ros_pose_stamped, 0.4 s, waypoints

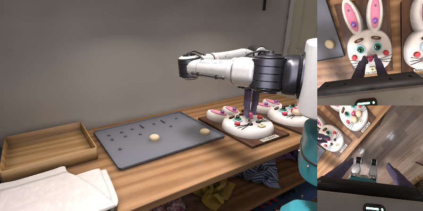R 371 -32 1091, 0 0 -100, 0 -100 0, 128. L 425 308 850, 0 0 -100, 80 -59 0, 31. Base. Camera -638 216 1238, 84 43 -33, 45 -89 -3
right_pose: {position: {x: 0.3710, y: -0.0319, z: 1.0910}, orientation: {x: -1.000, y: 0.000, z: 0.000, w: 0.000}}
right_gripper: {position: 0.1280}
left_pose: {position: {x: 0.4250, y: 0.3084, z: 0.8503}, orientation: {x: -0.893, y: -0.451, z: -0.001, w: 0.000}}
left_gripper: {position: 0.0308}
base: {forward: 0.0000, left: 0.0000, turn_left: 0.000}

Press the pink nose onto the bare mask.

right_pose: {position: {x: 0.3712, y: -0.0328, z: 1.0910}, orientation: {x: -1.000, y: 0.000, z: 0.000, w: 0.000}}
left_pose: {position: {x: 0.4250, y: 0.3083, z: 0.8351}, orientation: {x: -0.893, y: -0.450, z: -0.001, w: 0.000}}
left_gripper: {position: 0.0217}
